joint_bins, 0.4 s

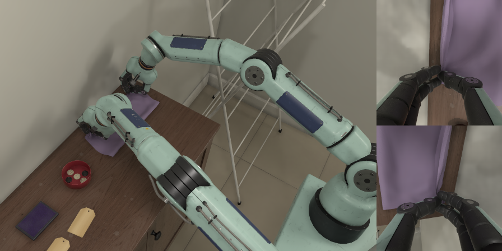R joints 1 67 -6 45 -33 55 -14, 885 -276 39, 35 -2 -94, 93 6 35, 0, tips 0 -6 175, 15 4 178, -15 0 175. L joints -14 76 6 45 -48 44 27, 888 -41 38, 49 -15 -86, -87 -10 -48, 0, tips 0 9 176, 15 -5 178, -15 -5 178. Torso joints 480. Camera 287 585 1182, 23 -57 -79, -86 -50 11

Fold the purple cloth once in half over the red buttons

128 130 127 127 128 124 130 0 128 128 128 128 128 128 128 128 128 130 131 129 125 129 125 127 0 128 128 128 128 128 128 128 128 128 128
